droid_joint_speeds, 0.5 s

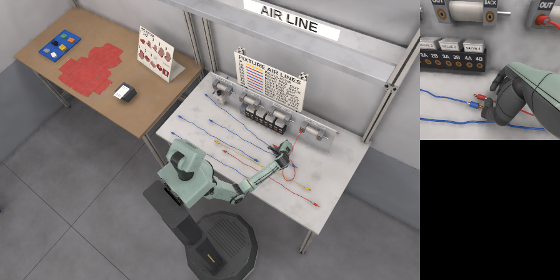R joints 13 15 91 34 -72 -1, 679 28 23, 2 53 -85, 100 -4 1, 11, tips 22 35 129, 23 77 130, 8 53 90, -14 49 80. Torso joints 698. Base. Camera -129 -599 1925, 24 46 -86, 73 -67 -15

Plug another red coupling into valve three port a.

[0.00, -0.01, -0.07, 0.01, 0.06, -0.04, 0.90, 0.000, 0.000, 0.000, 0.000, 0.000, 0.000, 0.000, 0.000, 0.000, 0.000, 0.000, 0.000, 0.000, 0.000, 0.000, 0.000]
